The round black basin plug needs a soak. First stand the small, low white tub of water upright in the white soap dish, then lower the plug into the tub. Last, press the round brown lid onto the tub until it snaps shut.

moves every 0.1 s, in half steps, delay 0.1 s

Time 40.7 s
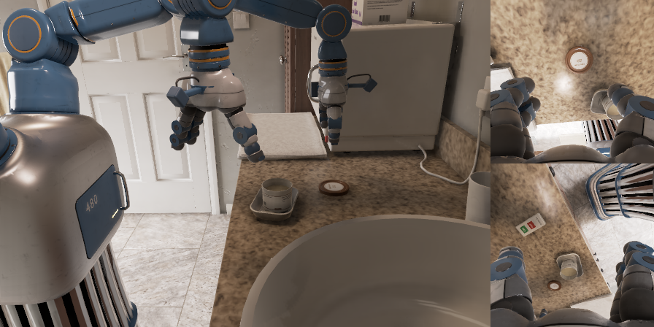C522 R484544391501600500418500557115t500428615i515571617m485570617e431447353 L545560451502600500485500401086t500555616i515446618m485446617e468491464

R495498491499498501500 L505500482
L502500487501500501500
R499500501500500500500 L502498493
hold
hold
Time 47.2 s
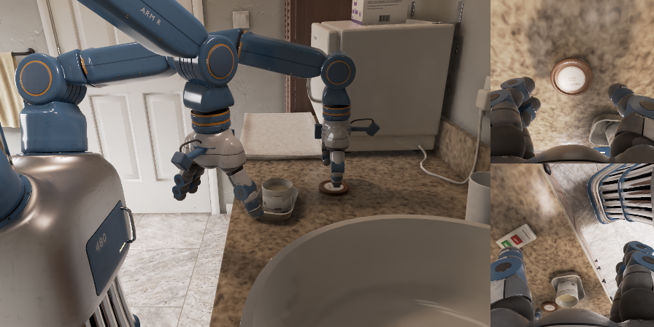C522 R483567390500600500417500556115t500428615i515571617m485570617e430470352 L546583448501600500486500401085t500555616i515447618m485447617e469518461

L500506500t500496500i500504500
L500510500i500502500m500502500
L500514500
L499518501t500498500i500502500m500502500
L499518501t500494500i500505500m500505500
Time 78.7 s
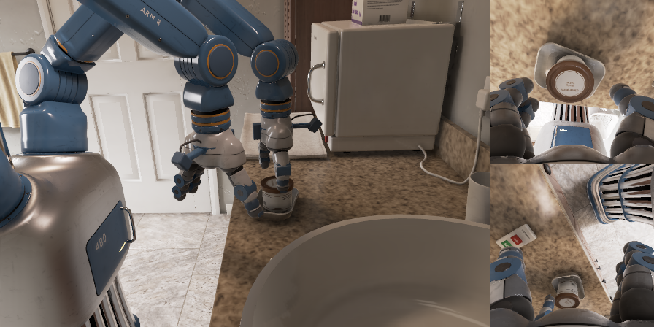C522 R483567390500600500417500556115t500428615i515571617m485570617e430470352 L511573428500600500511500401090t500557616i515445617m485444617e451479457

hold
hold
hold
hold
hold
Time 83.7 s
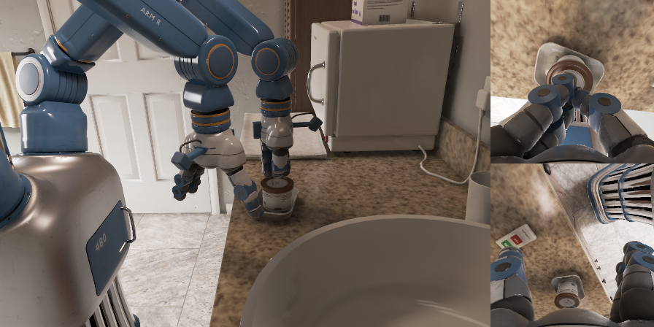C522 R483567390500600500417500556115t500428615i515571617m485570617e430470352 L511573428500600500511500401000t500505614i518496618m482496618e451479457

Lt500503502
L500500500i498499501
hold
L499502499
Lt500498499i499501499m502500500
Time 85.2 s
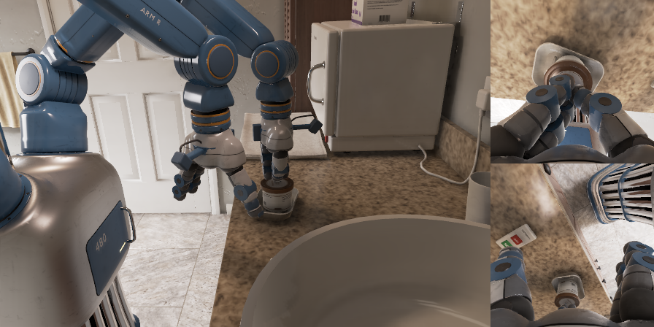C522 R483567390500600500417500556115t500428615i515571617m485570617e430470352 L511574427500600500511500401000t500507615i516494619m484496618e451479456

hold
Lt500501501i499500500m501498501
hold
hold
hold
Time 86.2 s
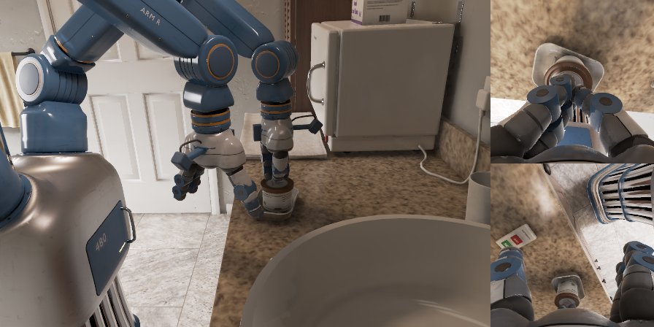C522 R483567390500600500417500556115t500428615i515571617m485570617e430470352 L511574427500600500511500401000t500508616i516494619m484494619e452479456

hold
hold
hold
hold
L499500501
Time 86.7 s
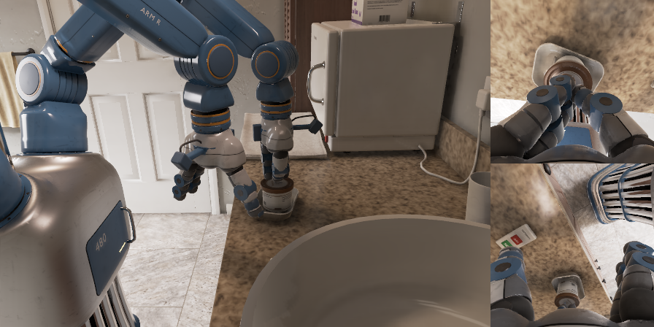C522 R483567390500600500417500556115t500428615i515571617m485570617e430470352 L511574427500600500511500401000t500508616i516494619m484494619e452479456

L497502503
L499504504
L500504503
L499504501
L499504501
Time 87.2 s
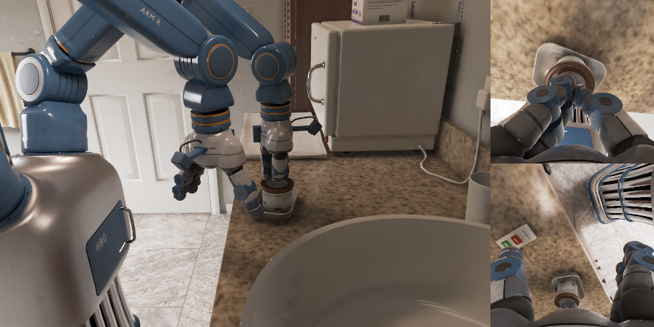C522 R483567390500600500417500556115t500428615i515571617m485570617e430470352 L511575428500600500511500401000t500508616i516494619m484494619e452479456

L500506500
L500508500
L500510500
L500512500
L500514500
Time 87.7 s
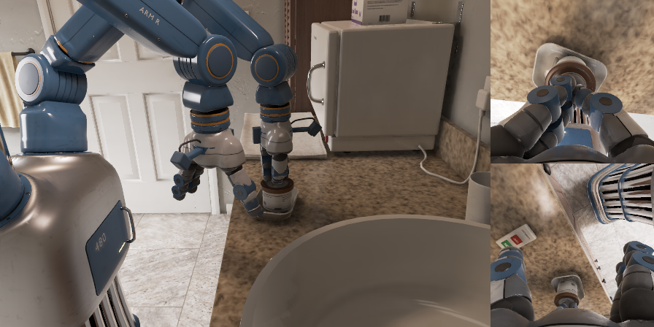C522 R483567390500600500417500556115t500428615i515571617m485570617e430470352 L511575428500600500511500401000t500508616i516495618m484495618e452480456

L499516499
hold
L499516499
L500518500
hold
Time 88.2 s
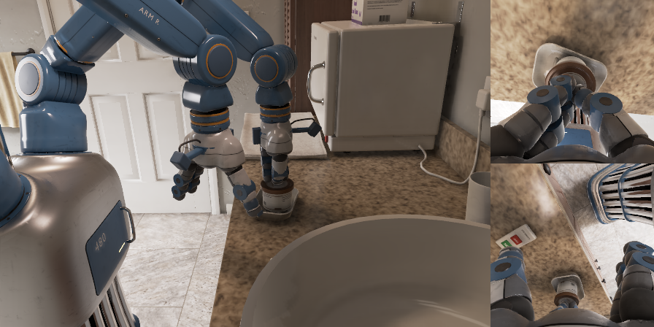C522 R483567390500600500417500556115t500428615i515571617m485570617e430470352 L511576428500600500511500401000t500508616i516495618m483495618e452480456

hold
hold
hold
hold
hold
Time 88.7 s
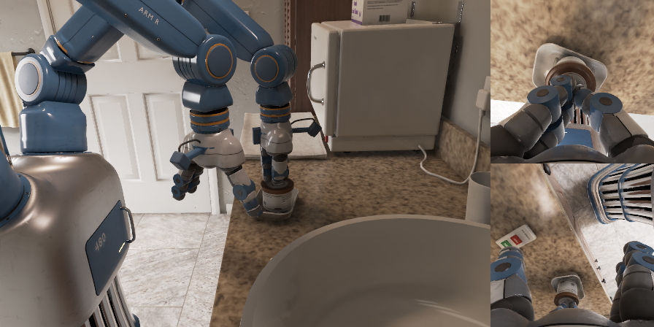C522 R483567390500600500417500556115t500428615i515571617m485570617e430470352 L511576428500600500511500401000t500508616i516495618m483495618e452480456

hold
hold
hold
hold
hold
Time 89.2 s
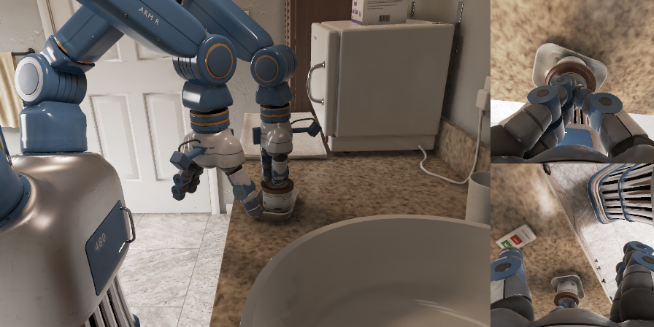C522 R483567390500600500417500556115t500428615i515571617m485570617e430470352 L511576428500600500511500401000t500508616i516495618m483495618e452480456

hold
hold
hold
hold
hold
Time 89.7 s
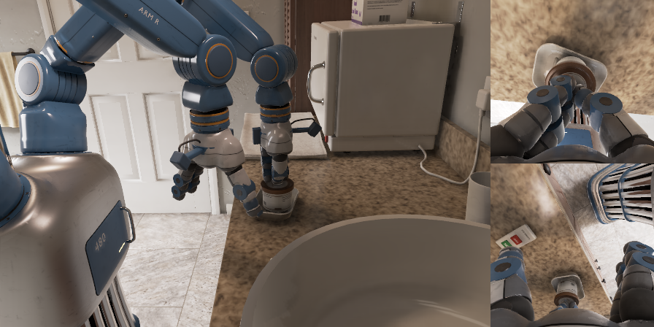C522 R483567390500600500417500556115t500428615i515571617m485570617e430470352 L511576428500600500511500401000t500508616i516495618m483495618e452480456

hold
hold
hold
hold
hold
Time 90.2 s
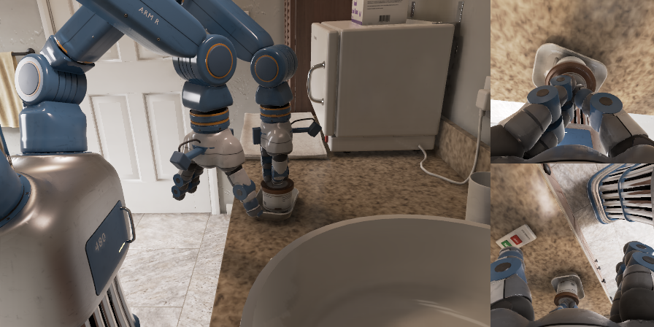C522 R483567390500600500417500556115t500428615i515571617m485570617e430470352 L511576428500600500511500401000t500508616i516495618m483495618e452480456

hold
hold
hold
hold
hold
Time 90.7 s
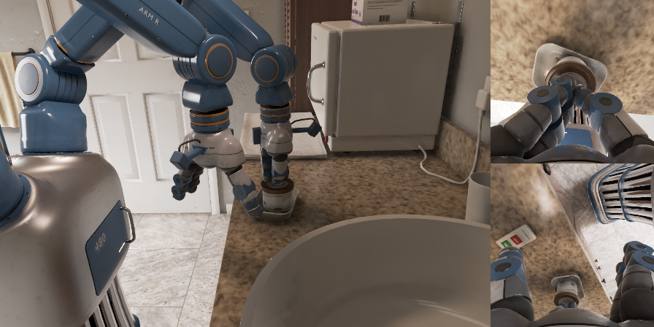C522 R483567390500600500417500556115t500428615i515571617m485570617e430470352 L511576428500600500511500401000t500508616i516495618m483495618e452480456

hold
hold
hold
hold
hold
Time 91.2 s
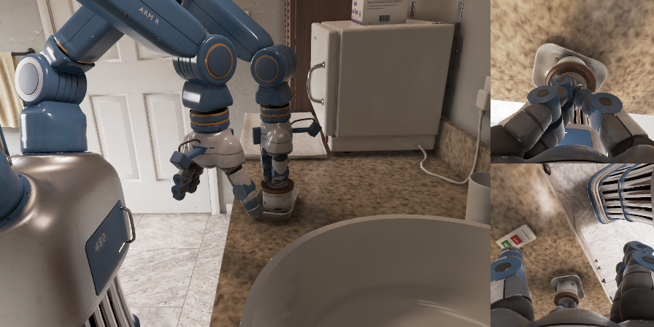C522 R483567390500600500417500556115t500428615i515571617m485570617e430470352 L511576428500600500511500401000t500508616i516495618m483495618e452480456

hold
hold
hold
hold
hold
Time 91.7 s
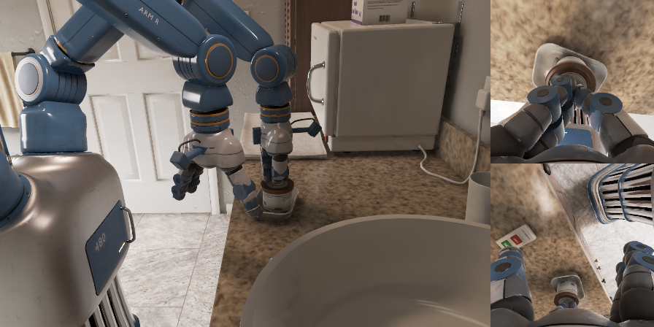C522 R483567390500600500417500556115t500428615i515571617m485570617e430470352 L511576428500600500511500401000t500508616i516495618m483495618e452480456

hold
hold
hold
hold
hold
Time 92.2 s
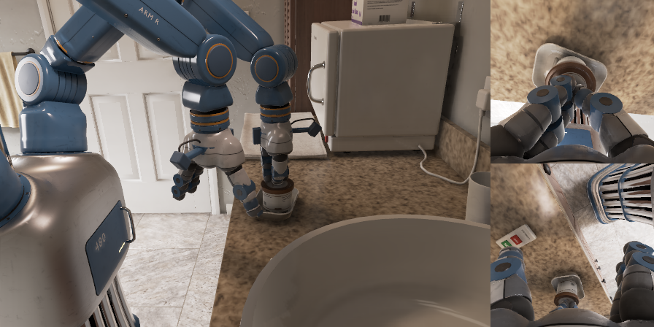C522 R483567390500600500417500556115t500428615i515571617m485570617e430470352 L511576428500600500511500401000t500508616i516495618m483495618e452480456

hold
L499520501
L499522501
L499526501
L500528500
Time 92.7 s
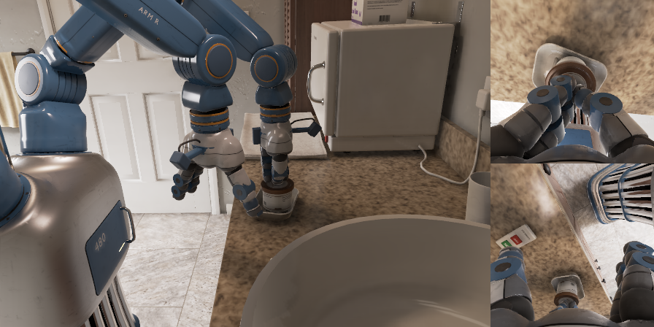C522 R483567390500600500417500556115t500428615i515571617m485570617e430470352 L511576428501600500511500401000t500508616i516495618m483495618e452480456

L500532500
L499534501
L499536501
hold
L499538501
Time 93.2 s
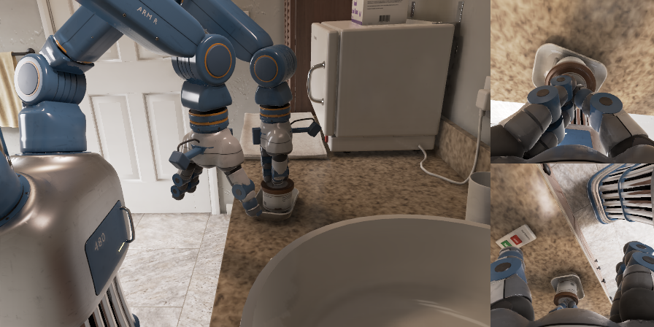C522 R483567390500600500417500556115t500428615i515571617m485570617e430470352 L511576428501600500511500401000t500508616i516495618m483495618e452480456

hold
hold
hold
hold
hold
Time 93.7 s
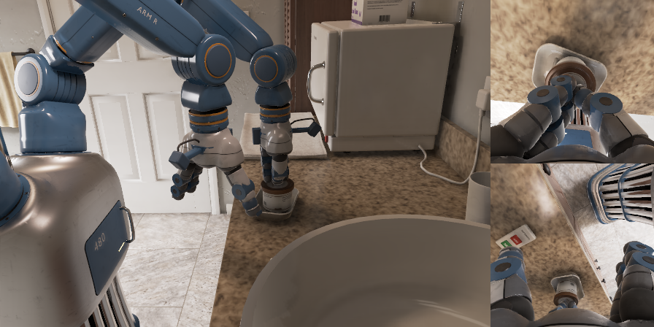C522 R483567390500600500417500556115t500428615i515571617m485570617e430470352 L511576428501600500511500401000t500508616i516495618m483495618e452480456

hold
hold
hold
hold
L499536501
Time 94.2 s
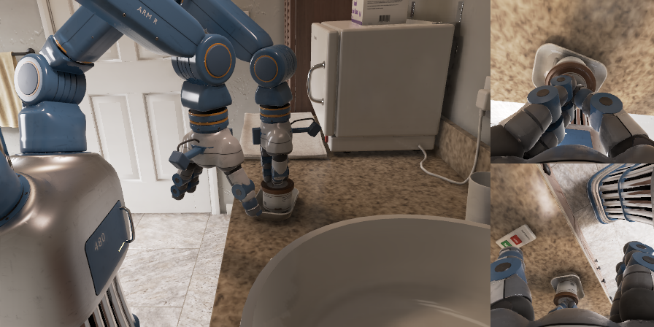C522 R483567390500600500417500556115t500428615i515571617m485570617e430470352 L511576428501600500511500401000t500508616i516495618m483495618e452480456

L499532501
L499526501
L499520501
L499512501
L499502501
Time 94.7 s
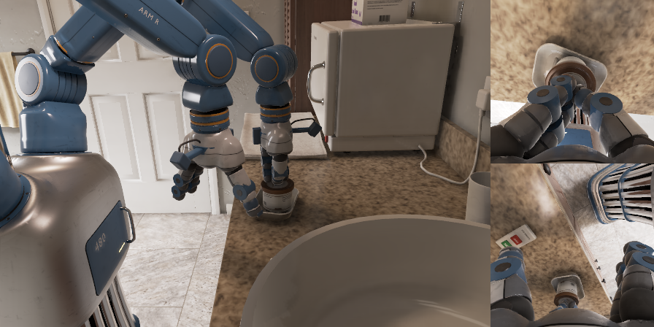C522 R483567390500600500417500556115t500428615i515571617m485570617e430470352 L511576428500600500511500401000t500508616i516495618m483495618e452480456

L497492500
L497484500
L499480499
L500482500
L500486500
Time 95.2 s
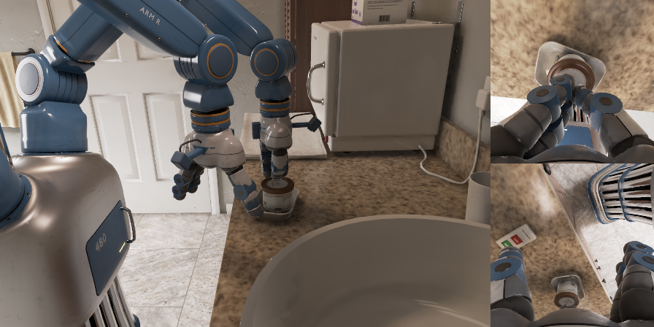C522 R483567390500600500417500556115t500428615i515571617m485570617e430470352 L511572428500600500511500401000t500508616i516494619m484494619e451478457

L500492500
hold
hold
hold
hold
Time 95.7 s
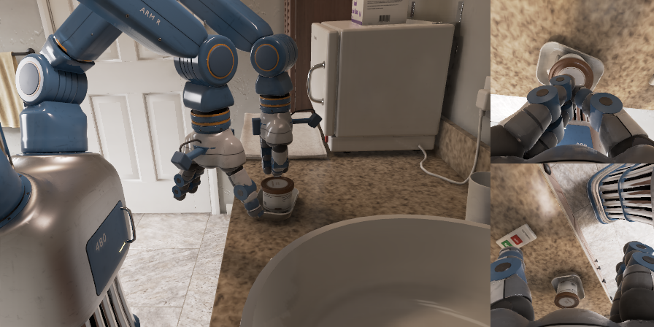C522 R483567390500600500417500556115t500428615i515571617m485570617e430470352 L511571428500600500511500401000t500508616i516494619m484494619e450478457

hold
hold
hold
hold
hold
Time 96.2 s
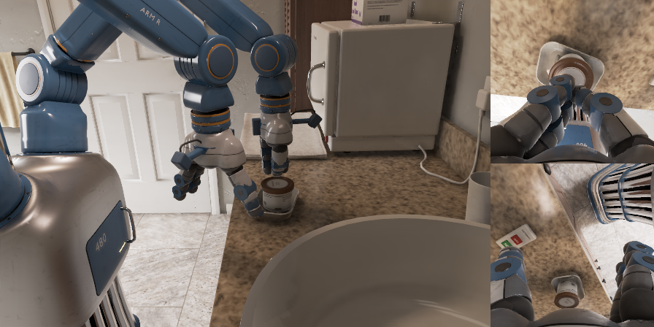C522 R483567390500600500417500556115t500428615i515571617m485570617e430470352 L511571428500600500511500401000t500508616i516494619m484494619e450478457

hold
hold
hold
hold
hold
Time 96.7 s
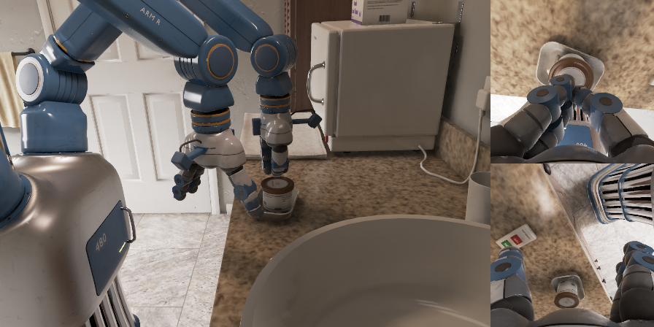C522 R483567390500600500417500556115t500428615i515571617m485570617e430470352 L511571428500600500511500401000t500508616i516494619m484494619e450478457

hold
hold
hold
hold
hold
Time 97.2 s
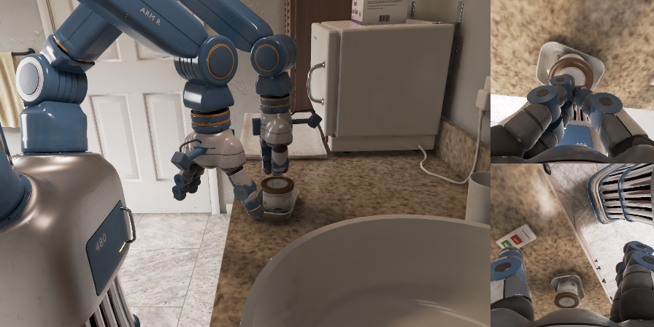C522 R483567390500600500417500556115t500428615i515571617m485570617e430470352 L511571428500600500511500401000t500508616i516494619m484494619e450478457

hold
hold
hold
hold
hold
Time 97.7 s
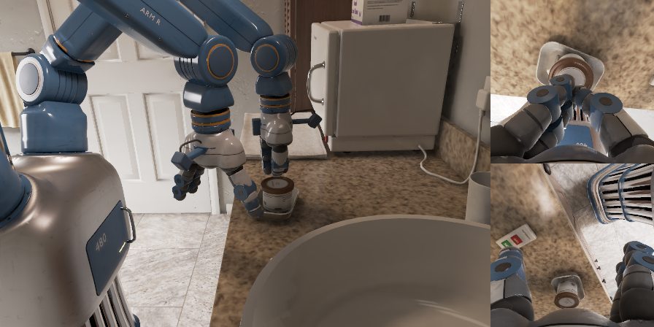C522 R483567390500600500417500556115t500428615i515571617m485570617e430470352 L511571428500600500511500401000t500508616i516494619m484494619e450478457

hold
hold
hold
hold
hold
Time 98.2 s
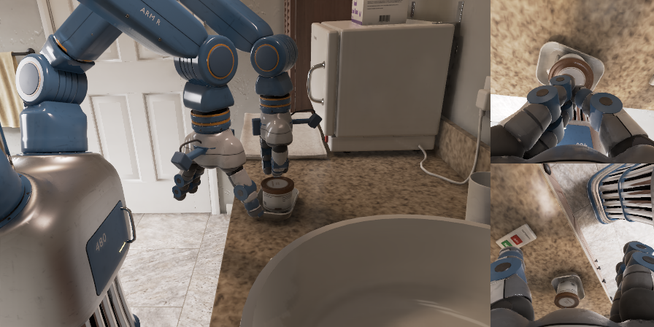C522 R483567390500600500417500556115t500428615i515571617m485570617e430470352 L511571428500600500511500401000t500508616i516494619m484494619e450478457

hold
hold
hold
hold
hold
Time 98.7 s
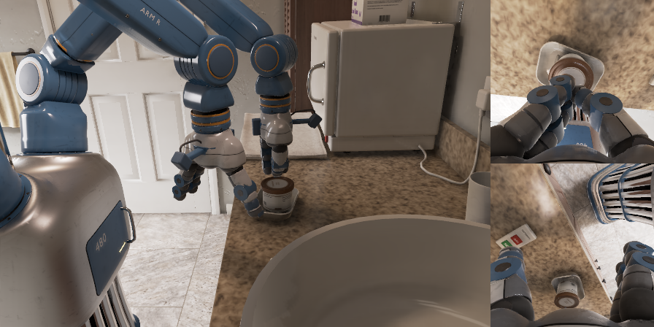C522 R483567390500600500417500556115t500428615i515571617m485570617e430470352 L511571428500600500511500401000t500508616i516494619m484494619e450478457

hold
hold
hold
hold
hold
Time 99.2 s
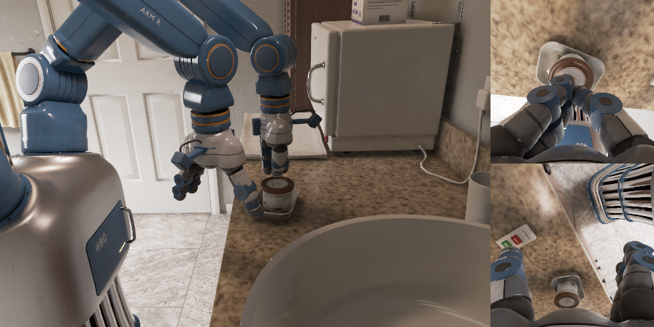C522 R483567390500600500417500556115t500428615i515571617m485570617e430470352 L511571428500600500511500401000t500508616i516494619m484494619e450478457

hold
hold
hold
hold
hold
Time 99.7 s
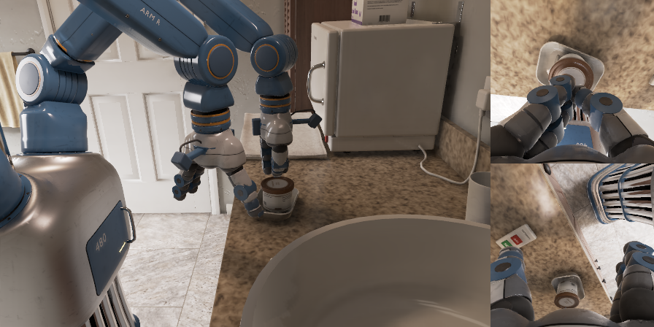C522 R483567390500600500417500556115t500428615i515571617m485570617e430470352 L511571428500600500511500401000t500508616i516494619m484494619e450478457

hold
hold
L500498500t500507503i499493503m501492503
L500494500t500532508i499468507m501468507
L500488503t500553504i500443502m501443502
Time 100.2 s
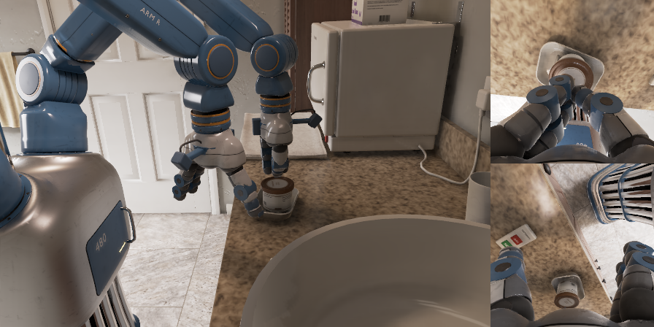C522 R483567390500600500417500556115t500428615i515571617m485570617e430470352 L511571428500600500511500401004t500515619i515488621m484489621e450478457

L499484504500502500500t500552499i500445498m500443498
L497480508t500537494i500459494m500457494
L497474511500504500500t500523492e494490520
L498470516i500485495m500485495e493488521
L498470521500504500500i500488495m500488495
